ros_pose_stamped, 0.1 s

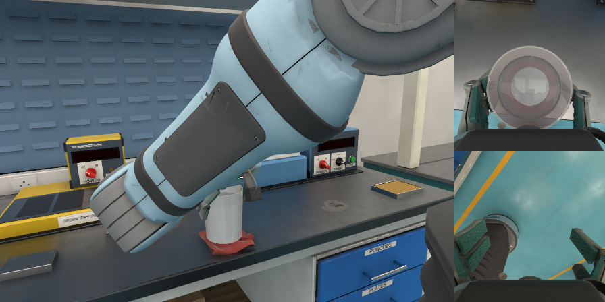R 522 -387 160, 0 0 -100, 0 -100 0, 120. L 385 479 88, 36 43 -83, 77 -64 0, 85. Camera -171 233 339, 90 37 -21, 37 -93 -4
right_pose: {position: {x: 0.5217, y: -0.3872, z: 0.1604}, orientation: {x: 1.000, y: 0.000, z: -0.001, w: 0.000}}
right_gripper: {position: 0.1199}
left_pose: {position: {x: 0.3851, y: 0.4786, z: 0.0883}, orientation: {x: -0.866, y: -0.405, z: -0.267, w: 0.126}}
left_gripper: {position: 0.0851}

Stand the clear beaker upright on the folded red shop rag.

right_pose: {position: {x: 0.5211, y: -0.3876, z: 0.1606}, orientation: {x: 1.000, y: 0.000, z: 0.000, w: 0.000}}
left_pose: {position: {x: 0.3842, y: 0.4775, z: 0.0827}, orientation: {x: -0.865, y: -0.405, z: -0.267, w: 0.125}}
left_gripper: {position: 0.0756}
